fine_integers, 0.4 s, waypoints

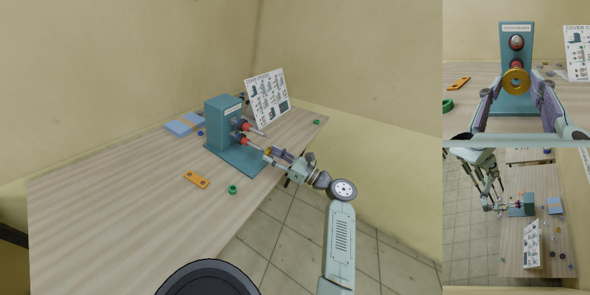R 631 -304 96, 82 57 0, 57 -82 -1, 52. Base. Head -12 40. Camera 239 -17 505, 75 -15 -64, -20 -98 0
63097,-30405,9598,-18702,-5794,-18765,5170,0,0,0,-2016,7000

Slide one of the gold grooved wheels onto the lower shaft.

63998,-29783,9734,-18795,-5833,-18696,4003,33,-24,1,-2007,6999
